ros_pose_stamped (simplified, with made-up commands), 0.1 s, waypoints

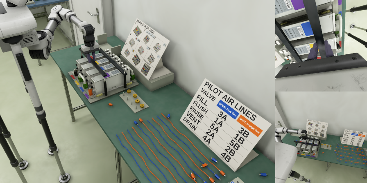R 538 -95 186, 0 1 -100, -100 -2 0, 23. Base. Camera 53 -1466 1082, 41 65 -64, 85 -53 1
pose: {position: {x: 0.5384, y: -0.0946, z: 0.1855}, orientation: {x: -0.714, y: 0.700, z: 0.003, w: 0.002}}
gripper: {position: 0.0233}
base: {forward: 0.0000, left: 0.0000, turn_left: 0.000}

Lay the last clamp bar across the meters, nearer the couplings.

pose: {position: {x: 0.5368, y: -0.0971, z: 0.1795}, orientation: {x: -0.713, y: 0.701, z: 0.001, w: 0.000}}
gripper: {position: 0.0000}
base: {forward: 0.0000, left: 0.0003, turn_left: 0.000}
